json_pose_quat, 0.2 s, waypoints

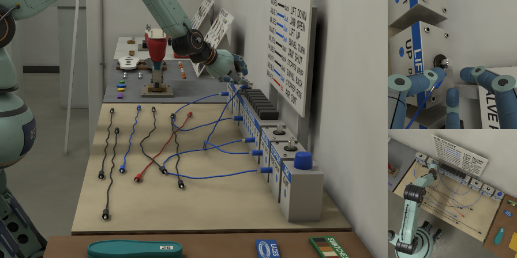R 690 262 932, 72 47 -51, 69 -51 51, 24, tips 0 -20 147, 17 10 147, -17 10 146. Base. Camera 401 -1763 1344, 7 96 -28, 100 -6 2
{"arm": {"position": [0.690, 0.262, 0.932], "rotation": [0.015, 0.713, 0.496, 0.495], "gripper": 0.024, "thumb": [0.000, -0.020, 0.147], "index": [0.017, 0.010, 0.147], "middle": [-0.017, 0.010, 0.146]}, "base": [0.000, 0.000, 0.000]}

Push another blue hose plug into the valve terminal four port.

{"arm": {"position": [0.695, 0.259, 0.926], "rotation": [0.010, 0.752, 0.453, 0.479]}}
